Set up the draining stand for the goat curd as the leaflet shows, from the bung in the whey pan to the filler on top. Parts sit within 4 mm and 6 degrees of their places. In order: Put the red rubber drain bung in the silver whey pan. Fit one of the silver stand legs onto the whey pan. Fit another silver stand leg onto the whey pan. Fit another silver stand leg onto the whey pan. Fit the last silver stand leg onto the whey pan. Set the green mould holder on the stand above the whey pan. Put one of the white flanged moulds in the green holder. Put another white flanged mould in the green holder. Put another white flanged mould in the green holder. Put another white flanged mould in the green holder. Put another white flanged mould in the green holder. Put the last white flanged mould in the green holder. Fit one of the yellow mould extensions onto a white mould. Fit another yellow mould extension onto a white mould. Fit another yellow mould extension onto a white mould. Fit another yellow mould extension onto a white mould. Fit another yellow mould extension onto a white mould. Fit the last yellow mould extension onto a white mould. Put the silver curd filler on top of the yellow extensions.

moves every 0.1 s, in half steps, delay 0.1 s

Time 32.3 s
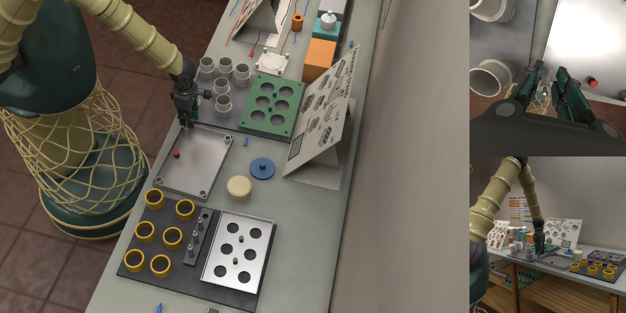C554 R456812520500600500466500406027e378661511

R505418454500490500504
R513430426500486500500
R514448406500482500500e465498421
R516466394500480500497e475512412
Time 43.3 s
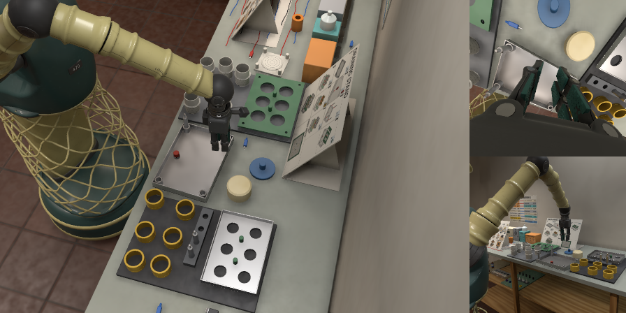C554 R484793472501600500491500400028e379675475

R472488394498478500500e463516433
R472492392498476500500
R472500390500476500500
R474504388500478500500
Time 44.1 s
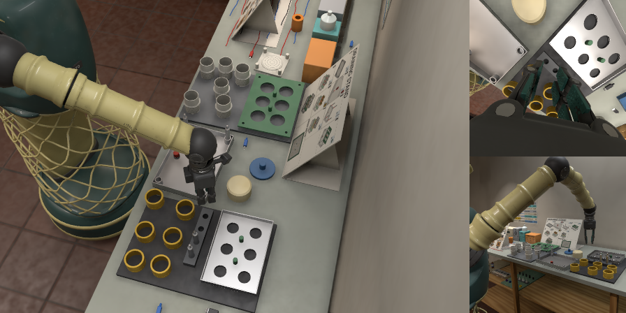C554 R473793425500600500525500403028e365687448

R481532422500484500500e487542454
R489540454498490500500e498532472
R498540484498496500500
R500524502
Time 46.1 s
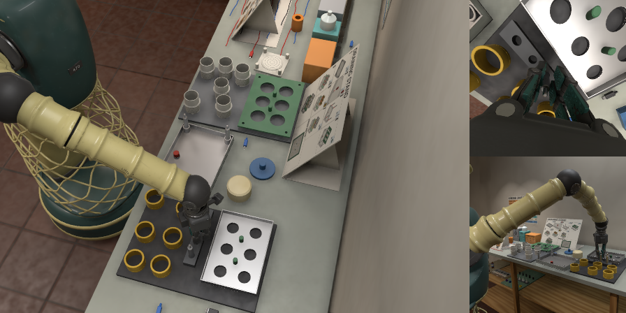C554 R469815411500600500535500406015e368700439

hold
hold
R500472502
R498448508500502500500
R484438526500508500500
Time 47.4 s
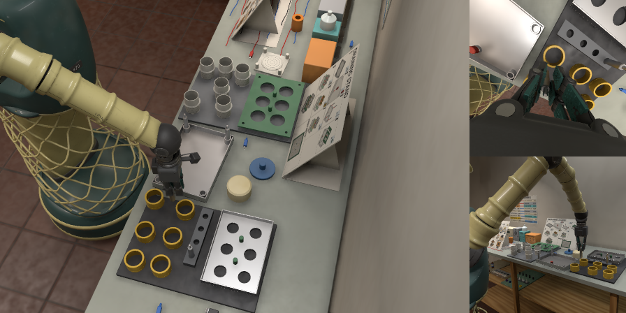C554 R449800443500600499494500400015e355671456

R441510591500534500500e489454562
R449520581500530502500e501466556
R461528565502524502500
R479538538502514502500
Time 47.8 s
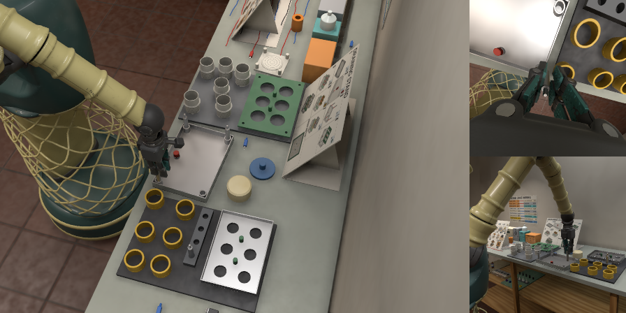C554 R436804462500600499469499405015e354659472

R492540516
R500526504
hold
hold
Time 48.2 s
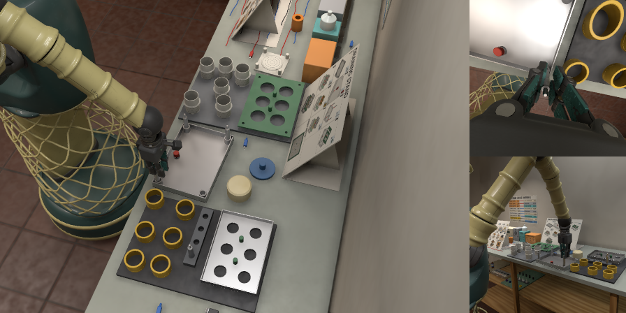C554 R436809464500600500467500406015e357661473

R498498502
hold
R502504502
R502508506
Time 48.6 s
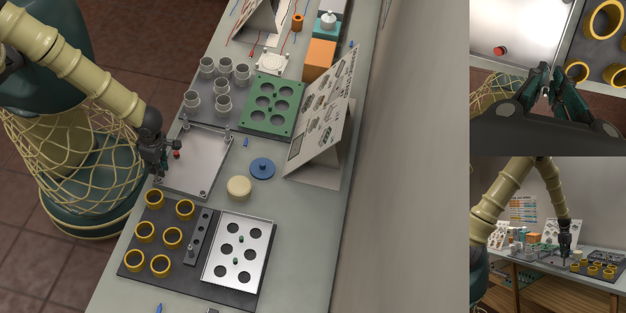C554 R435809464500600500467500406015e357661473

R502512506
R502516502
R502522500
R500528502
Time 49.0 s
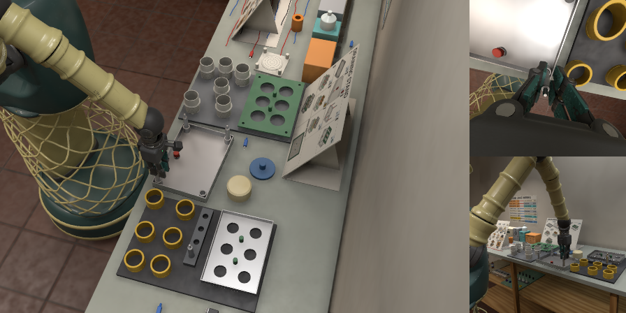C554 R436812465500600500467500406015e359662473

R500526502
R500522500
R502514500
R500510500500502498500
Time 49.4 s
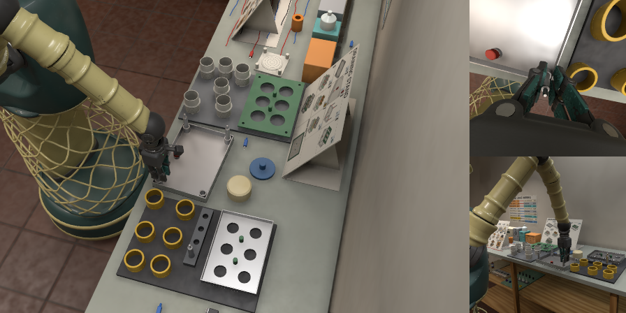C554 R436817465499600500467500406015e363664473

R500504502
R500500502
R500498502
hold
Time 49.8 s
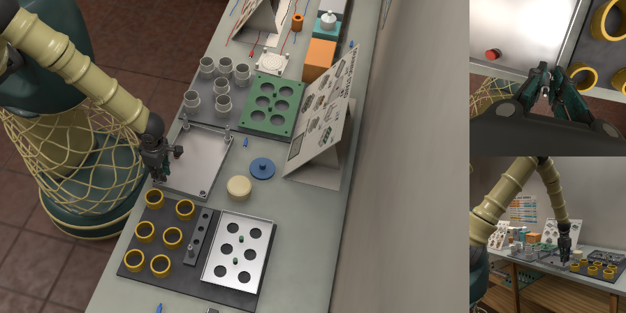C554 R436817465500600500466500406015e363664473

hold
R502498502500500500514
R502498502500500500512
hold
hold
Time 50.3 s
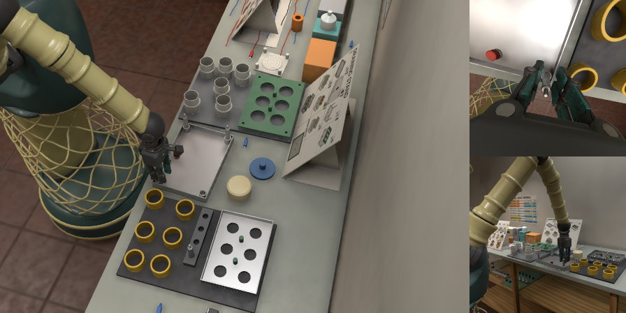C554 R436817465500600500467500406028e363664473

hold
hold
R500470498
R500440494
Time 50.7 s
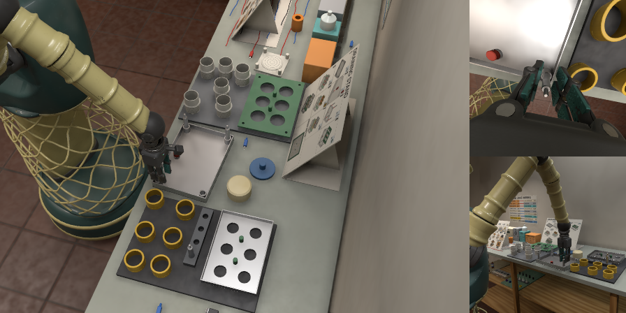C554 R436816465500600500466500406027e363664473

R508422482
R517424464500500500504e456486481
R531438437e469504464
R541454415e487518458
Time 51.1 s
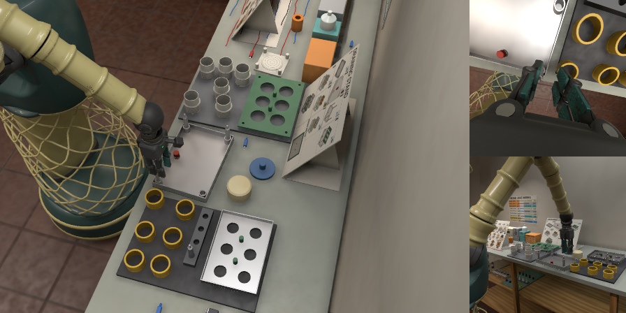C554 R440799457500600499466500406031e352660470

R544470405500500500497e503530456
R544480401500500500500
R544488399
R544494399
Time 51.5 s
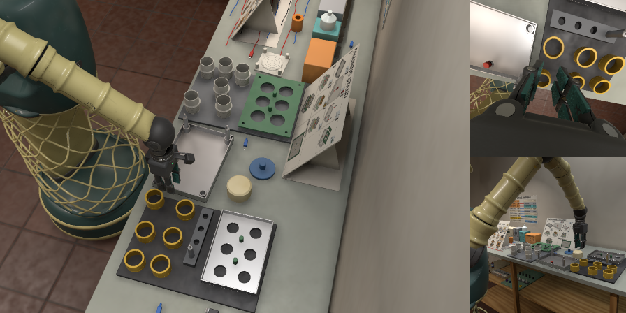C554 R448794439500600500466500406028e353665463

R542498397
R542502397
R542508397
R542514399
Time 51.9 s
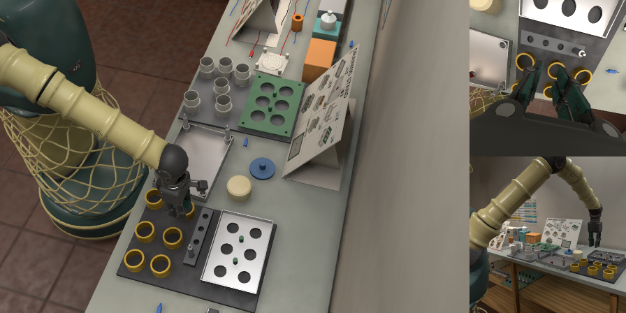C554 R458794417500600501466500406028e358676453

R539520411e531566461
R531526431
R519534460
R510538484
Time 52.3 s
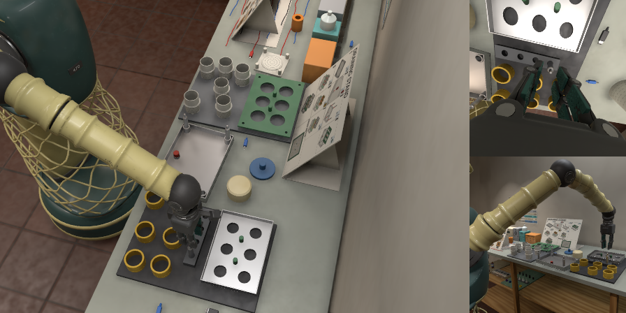C554 R465798399500600501466501406028e365689445

R504524498
R502508502
hold
hold
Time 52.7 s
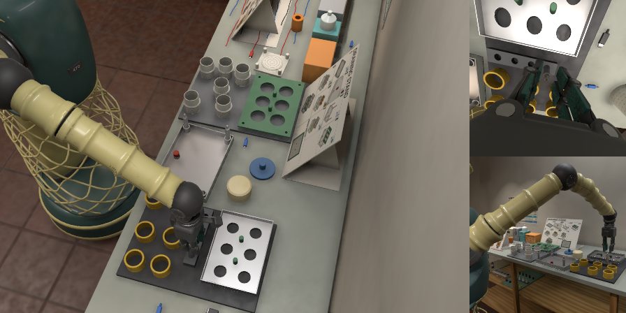C554 R466803398500600500466500406028e368693444

R500520500
R500542500
R500552498
R500546498
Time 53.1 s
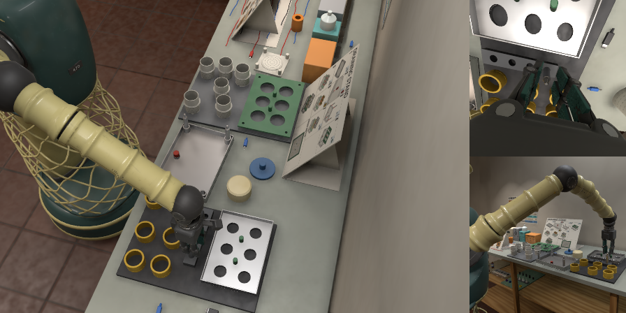C554 R466809398500600500466500406028e369695443

R500532500
R500516502
hold
hold
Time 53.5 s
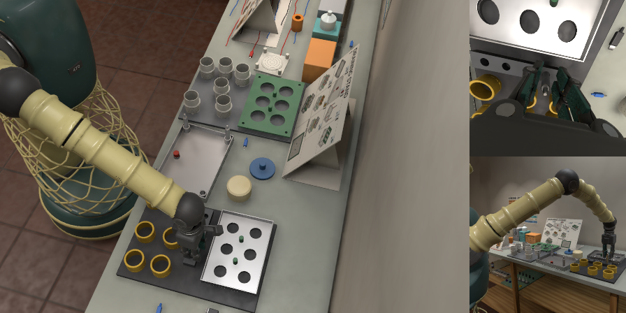C554 R466815398500600500466500406028e371698442

R500500500500500500472
hold
hold
hold
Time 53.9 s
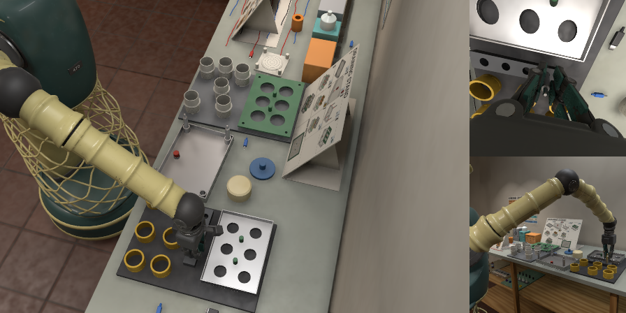C554 R466815397500600500466500406015e371699442

hold
hold
R500474500
R500450504
R502438522
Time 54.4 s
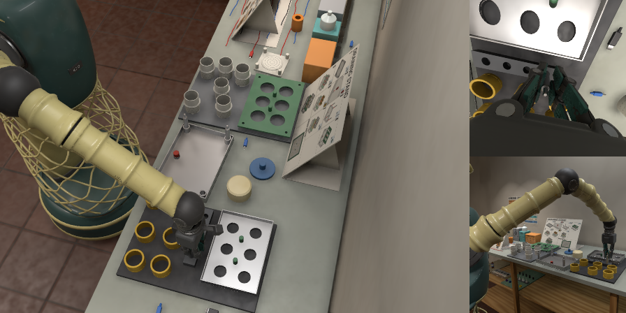C554 R466810397500600500466500406015e370696443

R507446544
R511458568e496460530
R513468586e501460534
R514478598
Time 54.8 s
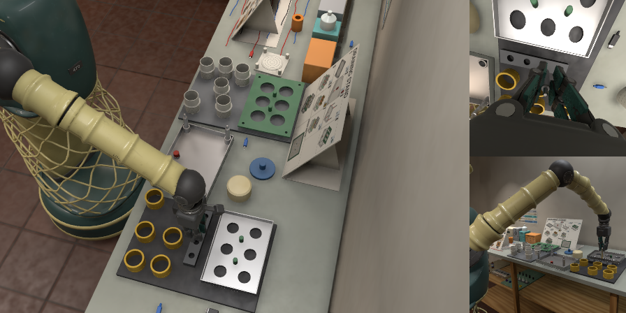C554 R468801411500600499466500406015e368687450

R512486602
R512494602
R510500600
R512508598
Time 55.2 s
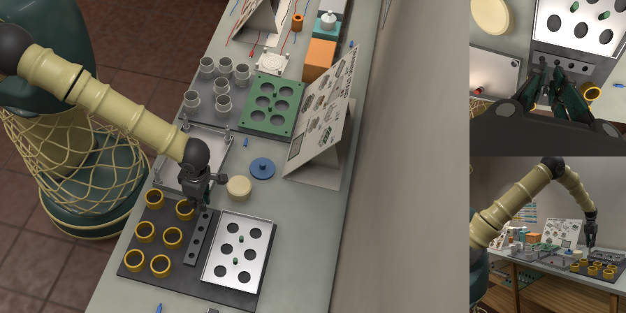C554 R470799430500600499466499406015e370681458

R512514594
R511524580e520494528
R509532560
R503538532
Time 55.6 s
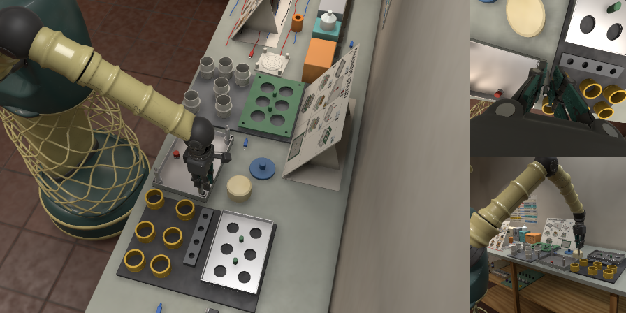C554 R472803449500600499466499406015e374677467

R502536512
R500520502
R500506500
hold
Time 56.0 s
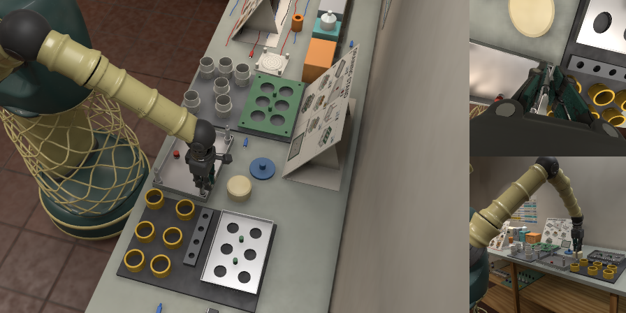C554 R472809451500600500466500406015e377679468

hold
R502502502
R502508504
R500512504
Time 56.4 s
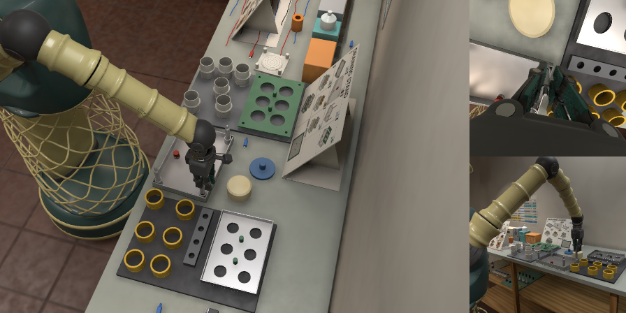C554 R473810451500600500466500406015e378679468

R498516504
R498520502
R500526502
R500528500
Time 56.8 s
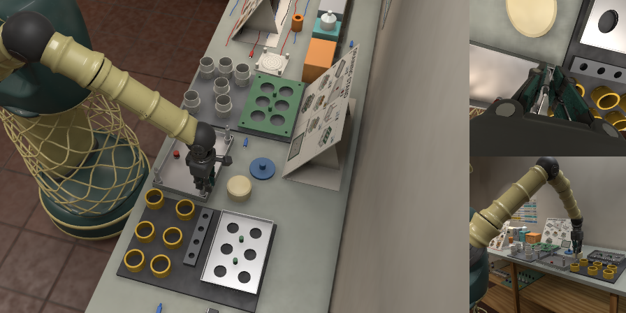C554 R472813452500600500466500406015e379680468

R500526500
R498518500
R498512502
R498506502
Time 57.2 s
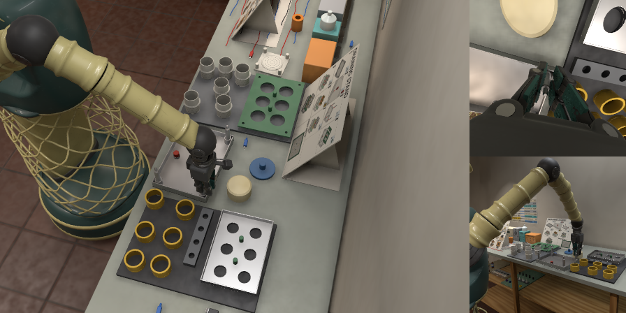C554 R473817452500600500466500406015e381683467

R498502502
R498500502
hold
hold
R498500502500500500515
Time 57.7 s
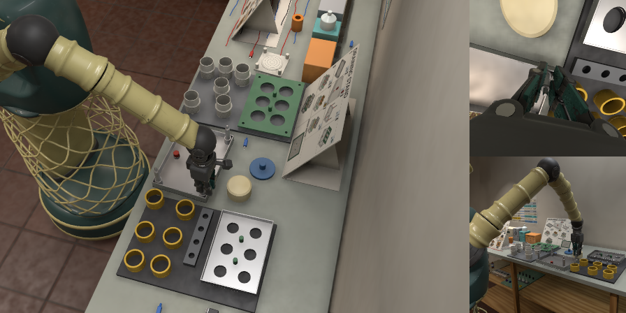C554 R473817452500600500466500406015e381682468

R498500502500500500512
hold
hold
hold
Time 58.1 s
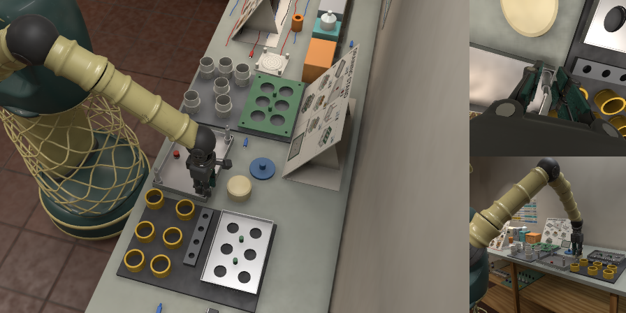C554 R472817452500600500466500406027e381682468

hold
R500470500
R502440504
R512420520
R525424540500500502540e490474524
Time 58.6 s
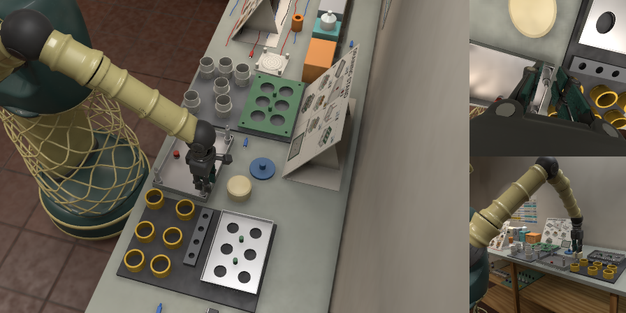C554 R473809452501600500466500406027e378679469

R543442563500498502540e509486536
R553464583500498500540
R560480593500498500540
R562486595500498500530
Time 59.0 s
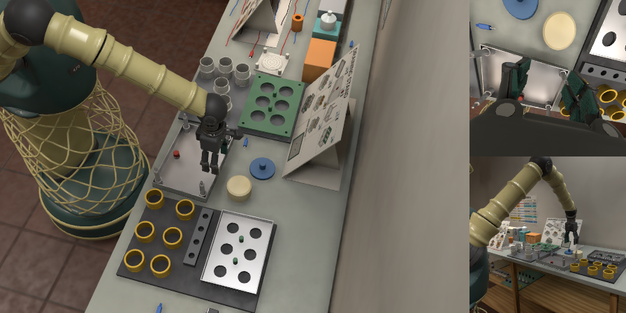C554 R482798467500600500467500406073e380675477

R560496597
R558502599
R558506599500498500500
R556510597e545526547
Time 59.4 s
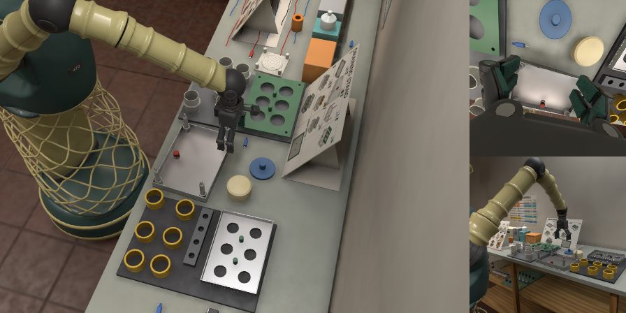C554 R496797491499600499468499405099e392679494

R558516595502498498500e545532545
R558522593502498498500e547536551
R558524595e549544549
R560522595500498500500e546554527
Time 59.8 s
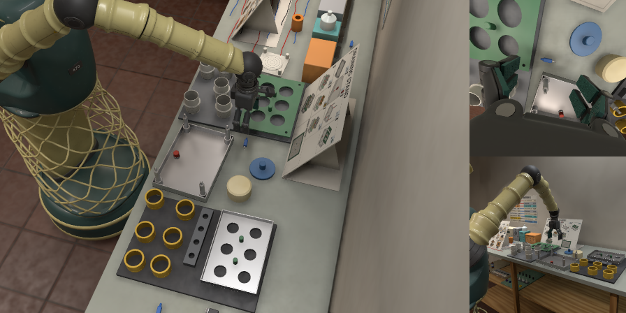C554 R507800509500600500469500405099e400684502

R560524593e546566507
R559526591500498498500e546570505
R557530591500496498500e546578507
R554536593e546588507
